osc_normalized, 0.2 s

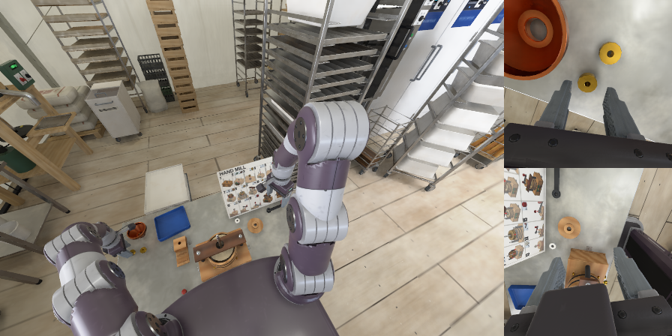R 332 -276 348, 0 0 -100, -94 -35 0, 68. L 506 434 50, -1 0 -100, -97 -25 1, 44. Base. Camera 17 -30 941, 63 -27 -73, -39 -92 0

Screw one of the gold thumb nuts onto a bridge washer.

[0.000, 0.000, 0.000, 0.000, 0.000, 0.000, -0.45, 0.010, 0.000, -0.117, 0.000, 0.000, 0.000, 0.07, 0.000, 0.000, 0.000]
